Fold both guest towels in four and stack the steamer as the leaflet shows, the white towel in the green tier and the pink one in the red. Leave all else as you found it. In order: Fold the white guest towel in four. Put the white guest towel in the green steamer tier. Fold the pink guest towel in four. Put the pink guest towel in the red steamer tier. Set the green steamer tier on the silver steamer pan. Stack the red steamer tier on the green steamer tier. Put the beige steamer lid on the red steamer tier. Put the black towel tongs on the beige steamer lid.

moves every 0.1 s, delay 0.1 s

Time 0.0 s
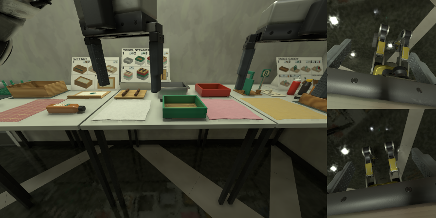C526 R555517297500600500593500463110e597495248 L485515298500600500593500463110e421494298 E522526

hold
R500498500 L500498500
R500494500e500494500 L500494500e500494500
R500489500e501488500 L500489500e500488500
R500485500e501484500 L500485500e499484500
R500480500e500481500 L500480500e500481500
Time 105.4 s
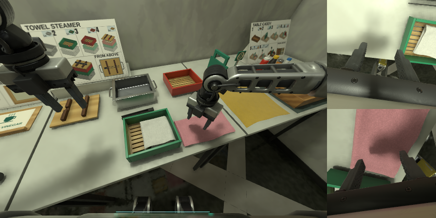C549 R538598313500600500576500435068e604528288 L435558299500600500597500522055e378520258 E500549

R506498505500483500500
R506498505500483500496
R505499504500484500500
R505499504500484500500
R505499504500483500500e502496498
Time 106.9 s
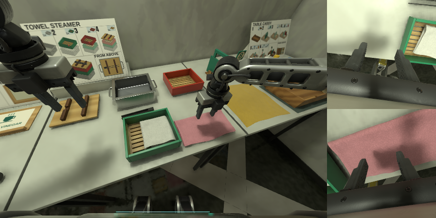C549 R547595320500600500597500524056e608526284 L435558299500600500597500522055e378520258 E500549

R500500501
hold
hold
R500505499
R500511498
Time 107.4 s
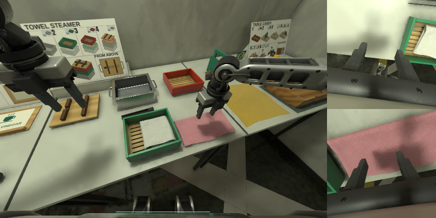C549 R547595321500600500596500529056e608526284 L435558299500600500597500522055e378520258 E500549

R500517496
R501520496
R501521497500501500500e499506501
R501521498
R501516498
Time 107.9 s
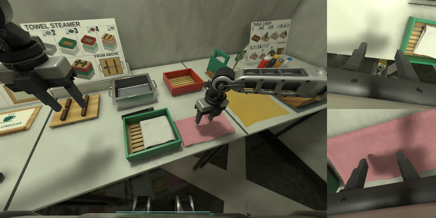C549 R548604319500600499596500528056e608530285 L435558299500600500597500522055e378520258 E500549

R501512498
R500509499
R499507500
R500504501501500500497
R500501500501500500496
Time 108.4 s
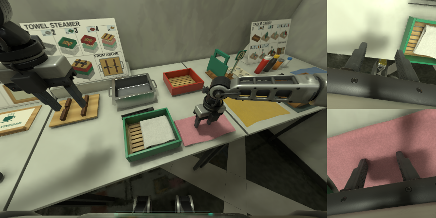C549 R548611319500600499596500528056e607532285 L435557299500600500597500522055e378520258 E500549

hold
R501501500499500500503
hold
hold
hold
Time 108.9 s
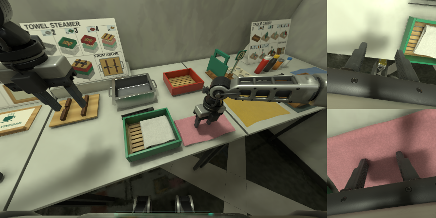C549 R548611319500600500596500528055e607533285 L435557299500600500597500522055e378520258 E500549

R500501499500500500493
hold
hold
hold
R501501500500500500493
hold
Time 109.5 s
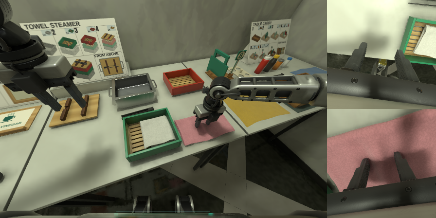C549 R548611319500600500596500528048e607533285 L435557299500600500597500522055e378520258 E500549

hold
R500501500500500499493
hold
hold
R500501500500500500493
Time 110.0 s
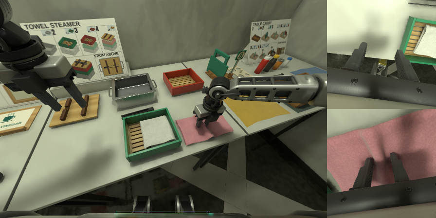C549 R548611319500600500596500528034e607533285 L435557299500600500597500522055e378520258 E500549

hold
R500501500500500500493
hold
R501501499500500500493
hold
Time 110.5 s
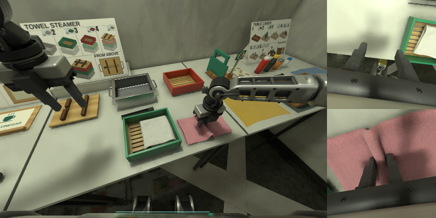C549 R548611319500600500596500527020e607533285 L435557299500600500597500522055e378520258 E500549

hold
R500501499499500500494
hold
hold
R500501500500500500495
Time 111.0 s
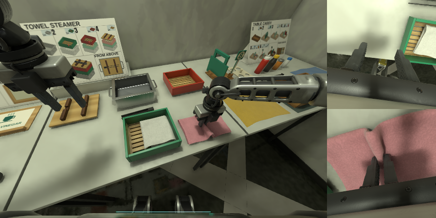C549 R548610319500600500596500527010e607532285 L435557299500600500597500522055e378520258 E500549

R500501500500500500495
hold
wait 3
R501495500
R501488500
R501479500
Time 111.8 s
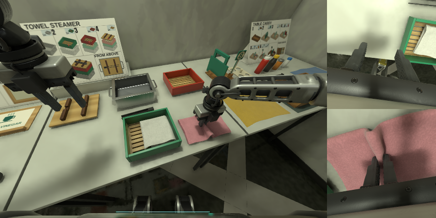C549 R548609319500600500596500527009e607532285 L435557299500600500597500522055e378520258 E500549

R500472500
R500469500
R500469501
R500469501
R499469502e500484499
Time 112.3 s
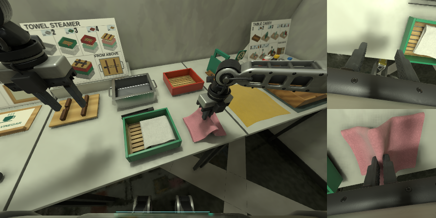C549 R548595319500600500596500527009e609526283 L435557299500600500597500522055e378520258 E500549

R497470502
R494470503
R495471505
R495471507
R492473510500499500500
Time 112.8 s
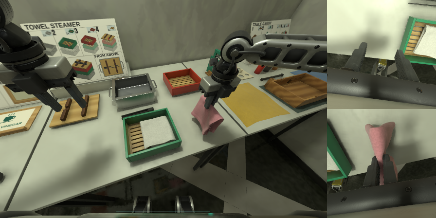C549 R546578320500600500596500527009e608519284 L435558299500600500597500522055e378520258 E500549

R489476512
R486480515500499500500
R484483518500498500500
R482486519500498500500
R480488520
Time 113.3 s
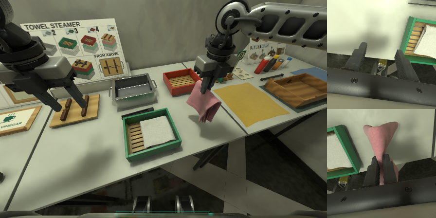C549 R540565328500600500596500530009e600514289 L435558299500600500597500522055e378520258 E500549

R480492521500499500500
R480495521500498500500e475494512
R479498522
R479498522
R478499522
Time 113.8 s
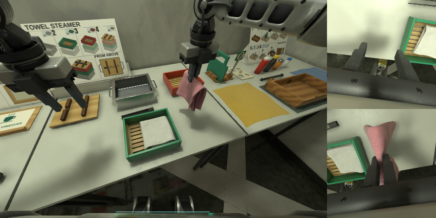C549 R528561339500600499595500532009e586511297 L435558299500600500597500522055e378520258 E500549

R478499521
R478499521
R479499520
R482500516
R487501512
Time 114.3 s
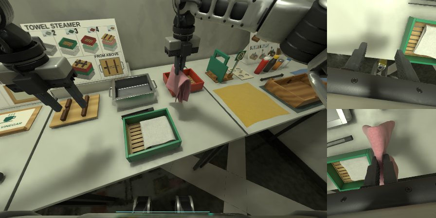C549 R516561351500600499595500532009e568512302 L435558299500600500597500522055e378520258 E500549

R494500506
hold
hold
R500500500
hold
